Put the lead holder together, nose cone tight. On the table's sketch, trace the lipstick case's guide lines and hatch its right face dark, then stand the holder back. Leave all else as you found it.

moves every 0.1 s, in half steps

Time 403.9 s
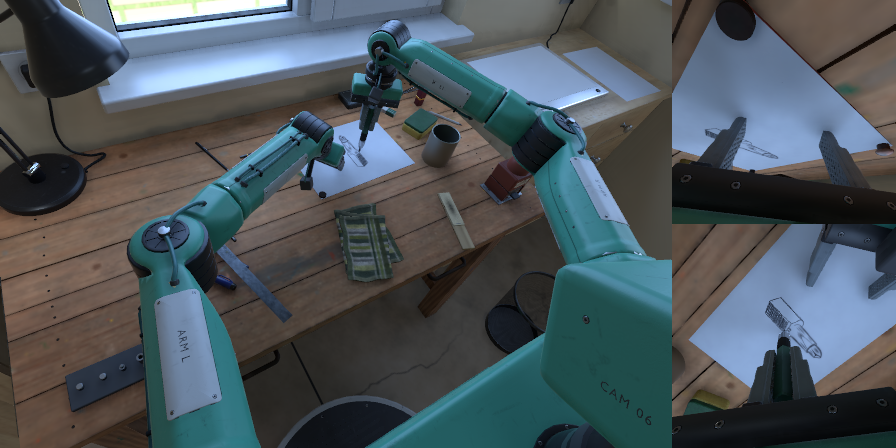C553 R542653439499600499400499502014e619607387 L519672426522582553408500538079e463619316

R500496498
R490496486
R482496475
R483498479
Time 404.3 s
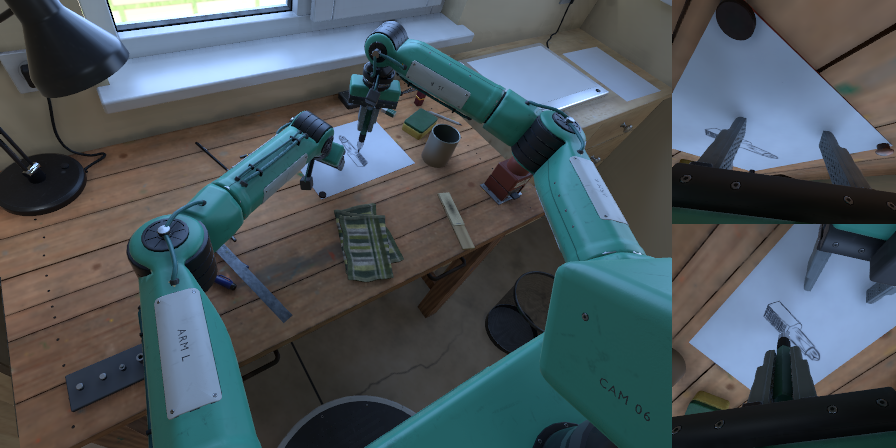C553 R540653437500600500400500502014e618607387 L519672426522582553408500538079e463619316

R490500488
R497502495
R498504498
R500504500
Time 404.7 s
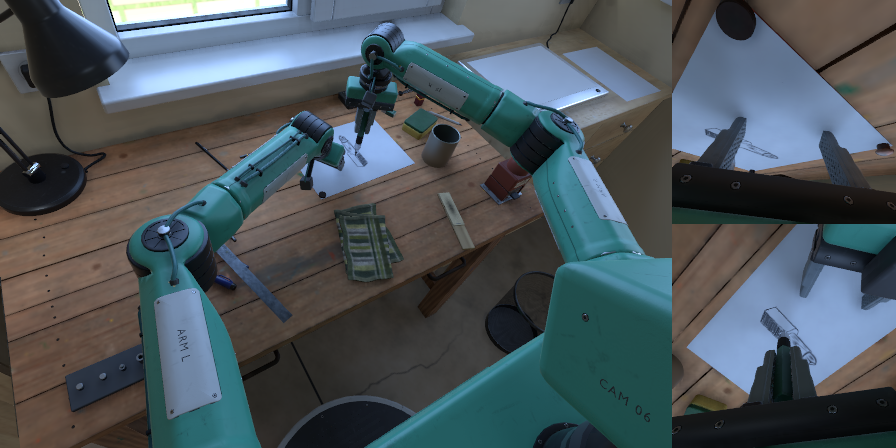C553 R539653435500600500400500502014e618607387 L519672426522582553408500538079e463619316

R502504502
R505504507
R509504509
R511504510
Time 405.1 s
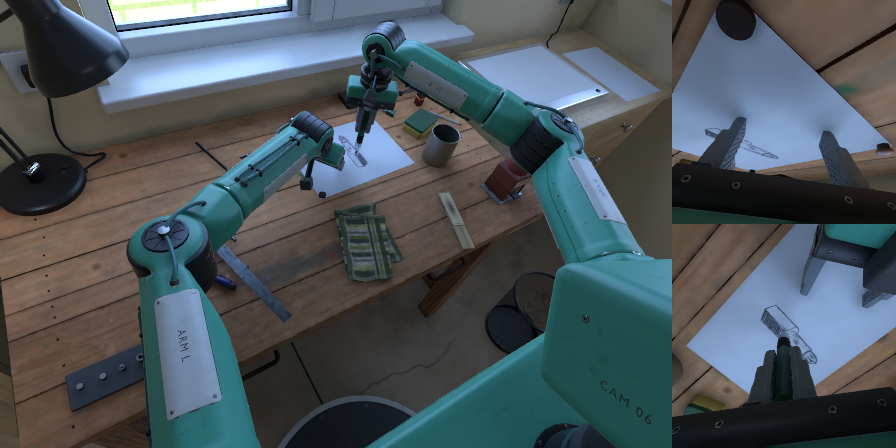C553 R540653436500600500400500502014e618608387 L519672426522582553408500538079e463619316

R509504509
R509504507
R507504507
R509504509
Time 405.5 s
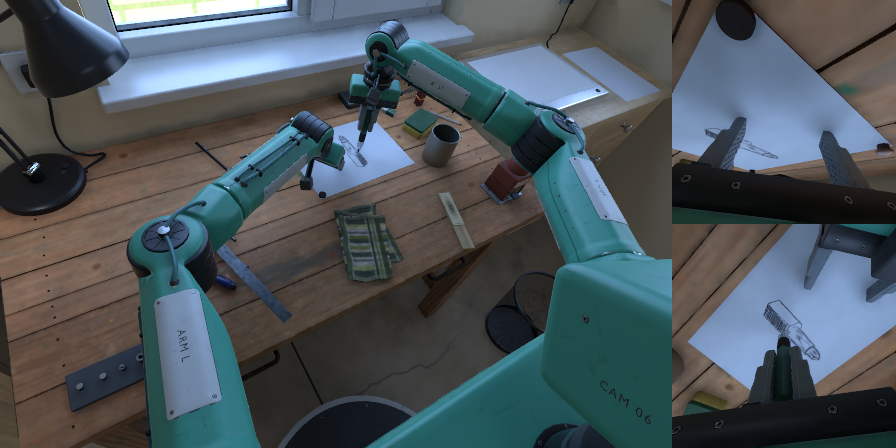C553 R541653438499600500400499502014e618607387 L519672426522582553408500538079e463619316

R506504511
hold
hold
R502500498
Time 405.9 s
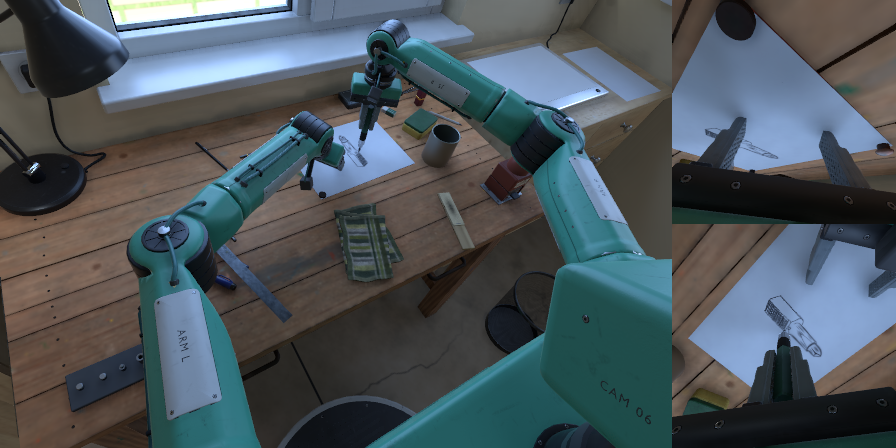C553 R542653439500600500400500502014e618607387 L519672426522582553408500538079e463619316

R499496496
R490496484
R482496475
R485498480
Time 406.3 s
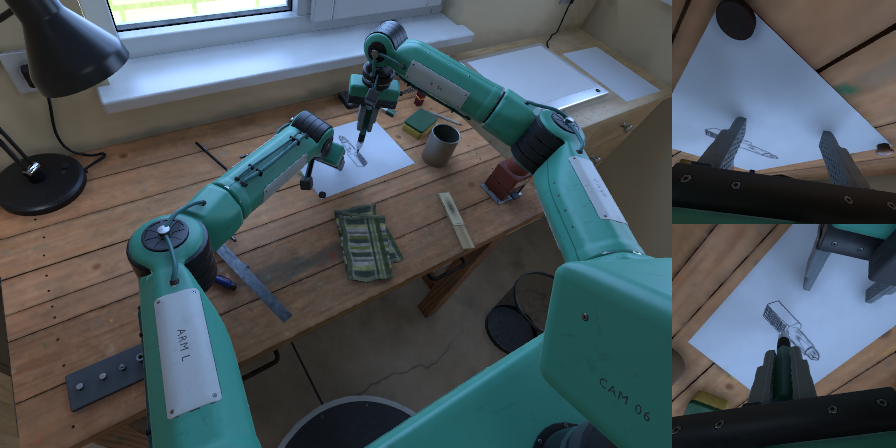C553 R540653437500600500400500502014e618607387 L519672426522582553408500538079e463619316

R494502489
R499504496
R500506498
R500506500
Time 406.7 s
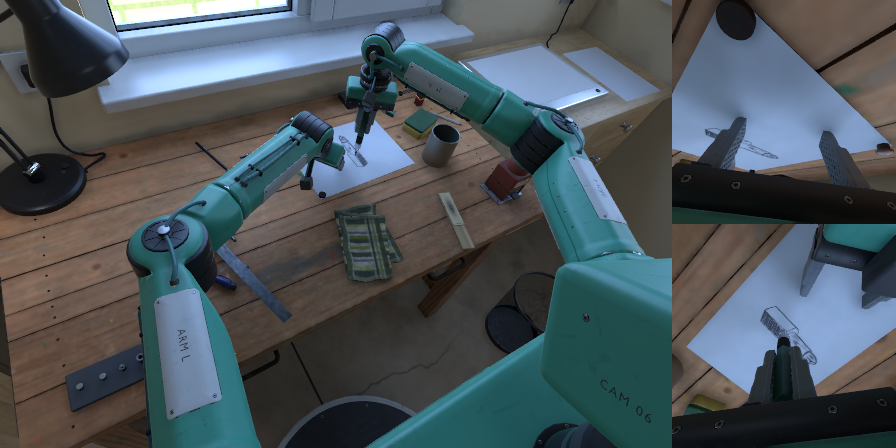C553 R539653436500600501400500502014e618608387 L519672426522582553408500538079e463619316

R502506502
R503506505
R507506507
R509506509
